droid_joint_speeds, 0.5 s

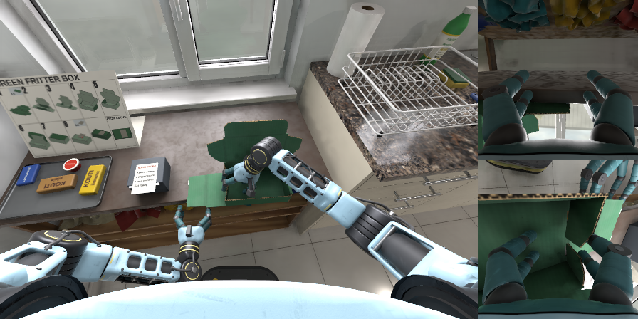R joints 30 16 -52 88 49 -77 -47, 429 16 773, -1 41 -91, -7 91 41, 63, tips 19 -39 131, 19 40 131, -19 40 131, -19 -40 131. L joints 27 34 -111 91 -52 -87 40, 360 166 700, 95 7 -31, -7 100 0, 84, tips 19 50 131, 19 -50 131, -19 -50 131, -19 51 131. Torso joints 710. Base. Head 0 56. Camera 120 1 1398, 56 0 -83, 0 -100 0

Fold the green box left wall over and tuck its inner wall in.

[0.00, 0.00, 0.00, 0.00, 0.00, 0.00, 0.00, 0.35, 0.000, -0.003, 0.000, 0.000, 0.000, 0.000, 0.000, 0.000, 0.000, 0.000, 0.000, 0.000, 0.14, 0.25, 0.06, 0.53, 0.19, 0.03, -0.31, 0.20, 0.000, 0.003, 0.000, 0.000, -0.003, 0.000, 0.000, -0.003, 0.000, 0.000, 0.003, 0.000, 0.000, 0.000, 0.000, 0.000, 0.00, 0.00]
